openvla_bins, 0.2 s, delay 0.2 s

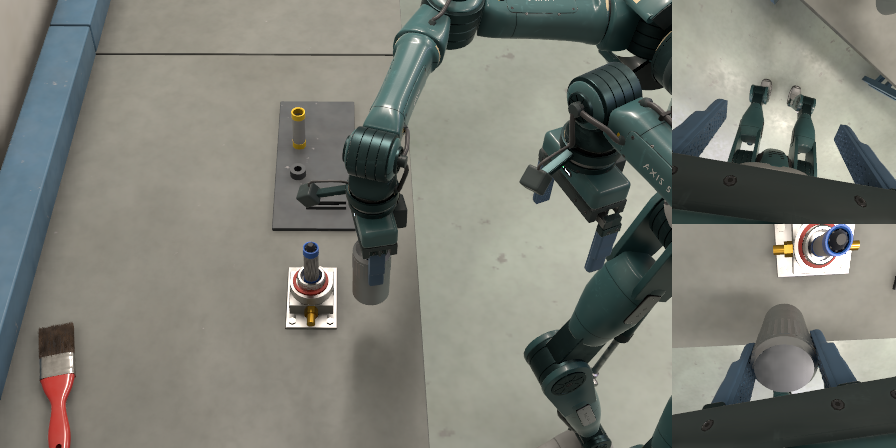R 50 51 1332, 2 66 75, -17 -74 65, 53. L 284 3 1155, 0 66 75, -38 -69 61, 110. Camera 1191, 0 -66 -75

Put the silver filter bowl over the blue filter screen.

100 104 124 129 120 119 108 128 128 128 128 128 128 255
